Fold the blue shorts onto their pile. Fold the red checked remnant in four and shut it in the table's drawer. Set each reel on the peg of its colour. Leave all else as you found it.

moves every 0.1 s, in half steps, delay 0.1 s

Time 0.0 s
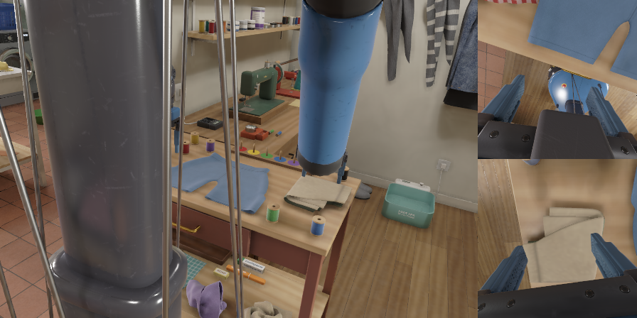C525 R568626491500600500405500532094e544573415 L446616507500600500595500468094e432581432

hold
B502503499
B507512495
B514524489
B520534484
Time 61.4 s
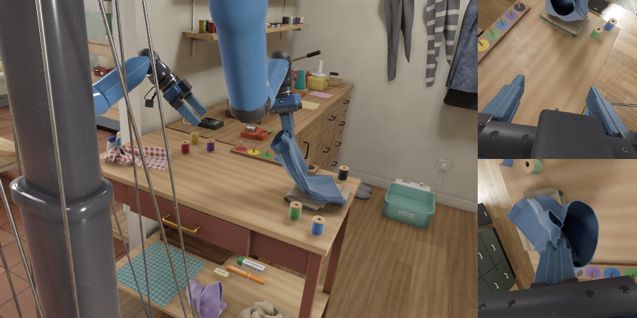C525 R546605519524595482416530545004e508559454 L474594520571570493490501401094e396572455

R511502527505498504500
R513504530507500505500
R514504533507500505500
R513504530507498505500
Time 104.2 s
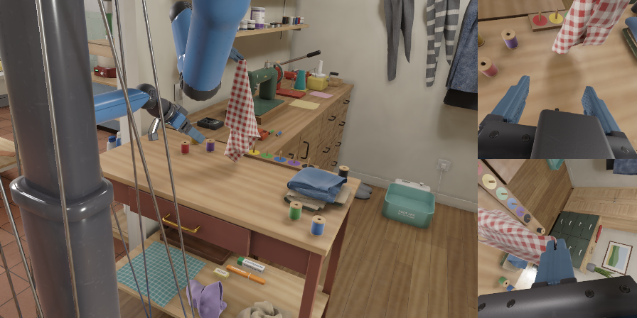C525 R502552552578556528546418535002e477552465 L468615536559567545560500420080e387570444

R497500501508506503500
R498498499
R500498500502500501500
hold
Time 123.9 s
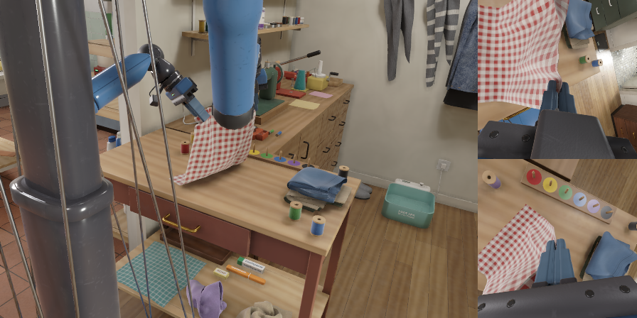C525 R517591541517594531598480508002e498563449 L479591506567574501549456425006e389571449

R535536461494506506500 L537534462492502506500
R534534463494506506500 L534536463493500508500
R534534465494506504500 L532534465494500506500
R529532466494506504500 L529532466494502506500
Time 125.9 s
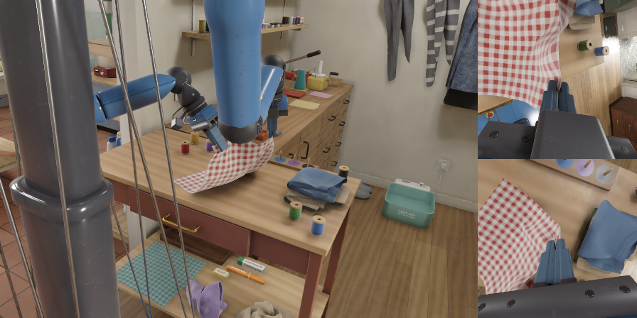C525 R531606525512597521599488501002e502567438 L493607491558581492553455428006e391572455

hold
hold
hold
hold
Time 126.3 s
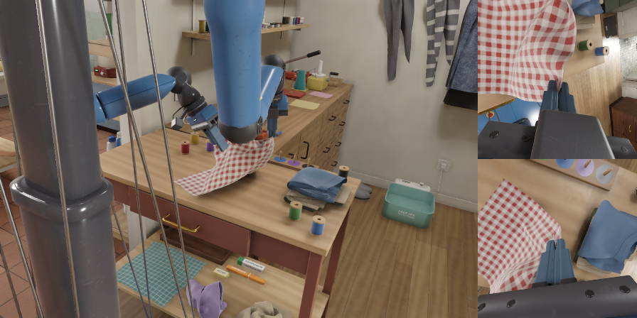C525 R531606525512597521599488501002e502567438 L493607491558581492553455428006e391572455

hold
hold
hold
hold
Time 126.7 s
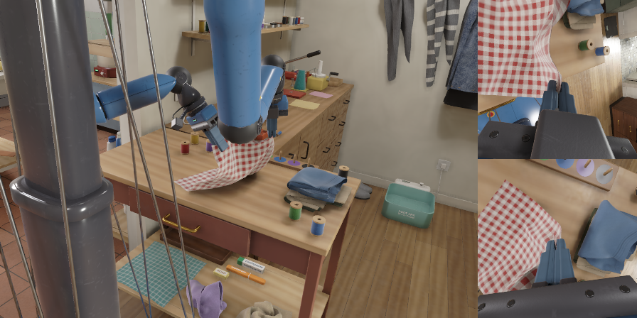C525 R531606525512597521599488501002e502567438 L493607491558581492553455428006e391572456

hold
hold
hold
hold
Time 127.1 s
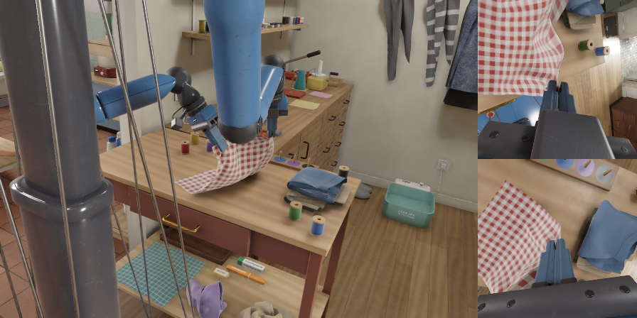C525 R531606525512597521599488501002e502567438 L493607491558581492553455428006e391572455

hold
hold
hold
hold
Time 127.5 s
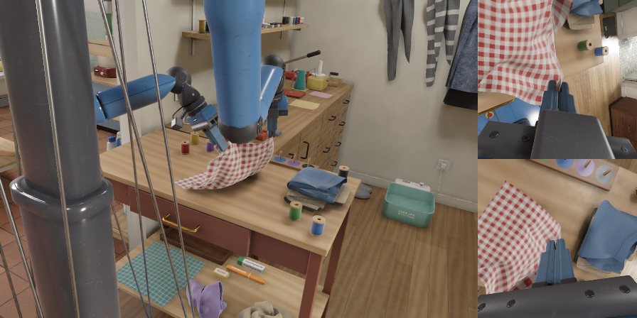C525 R531606525512597521599488501002e502567438 L493607491558581492553455428006e391572455

hold
hold
hold
hold
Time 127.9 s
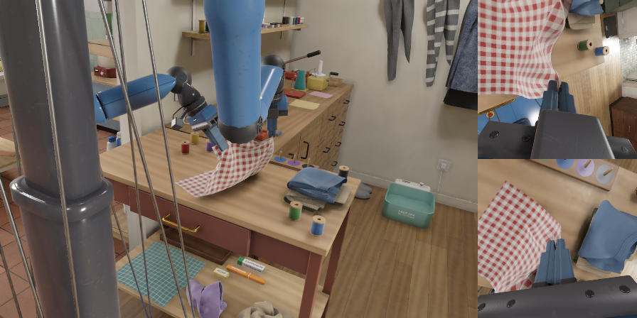C525 R531606525512597521599488501002e502567438 L493607491558581492553455428006e391572456

hold
hold
hold
hold
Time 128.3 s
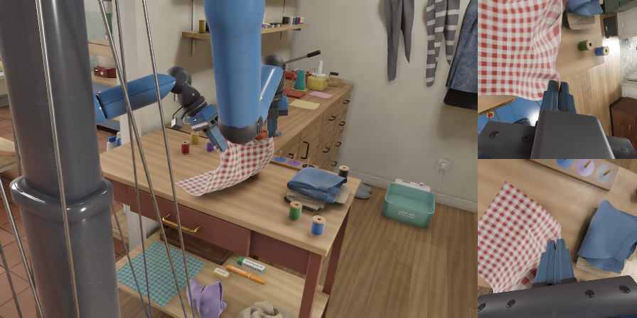C525 R531606525512597521599488501002e502567438 L493607490558581492553455428006e391572455

hold
hold
hold
hold
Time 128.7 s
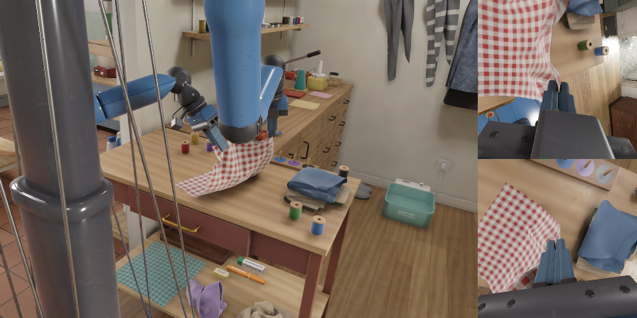C525 R531606525512597521599488501002e502567438 L493607491558581492553455428006e391572455

hold
hold
hold
hold
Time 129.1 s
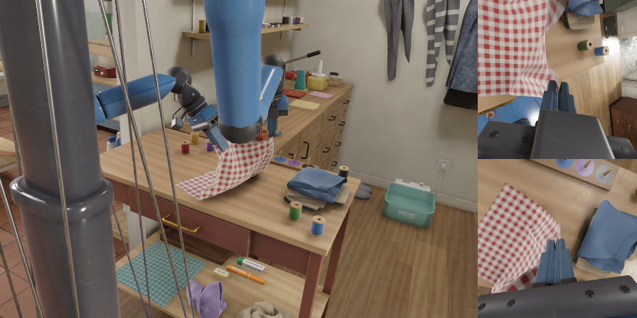C525 R531606525512597521599488501002e502567438 L493607491558581492553455428006e391572456

hold
hold
hold
hold
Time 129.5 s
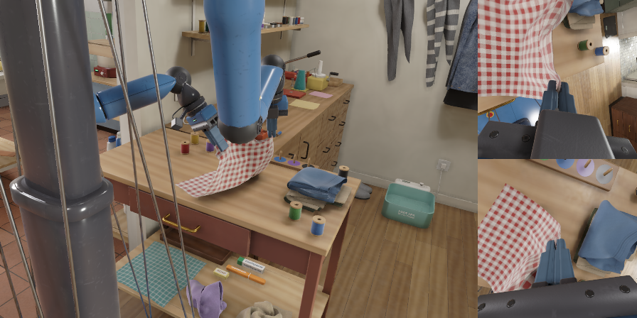C525 R531606525512597521599488501002e502567438 L493607491558581492553455428006e391572455

hold
hold
hold
hold
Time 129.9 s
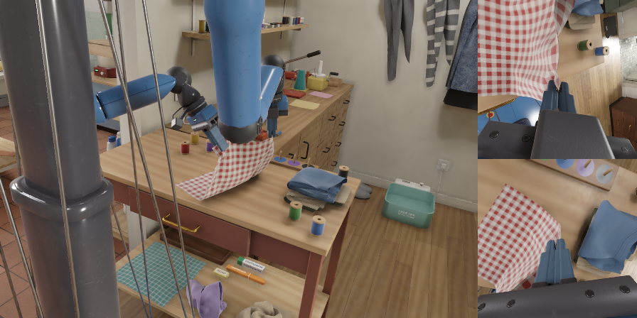C525 R531606525512597521599488501002e502567438 L493607491558581492553455428006e391572455

hold
hold
hold
hold
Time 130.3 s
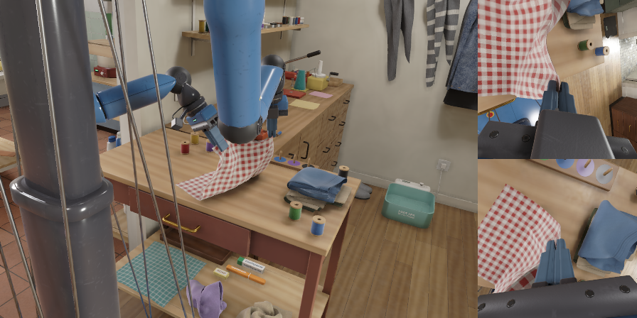C525 R531606525512597521599488501002e502567438 L493607491558581492553455428006e391572455

hold
hold
hold
hold
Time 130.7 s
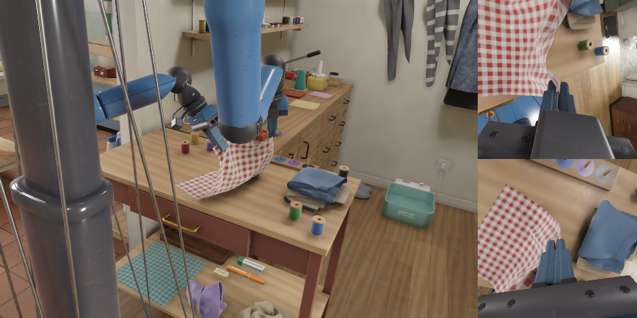C525 R531606525512597521599488501002e502567438 L493607491558581492553455428006e391572456

hold
hold
hold
hold
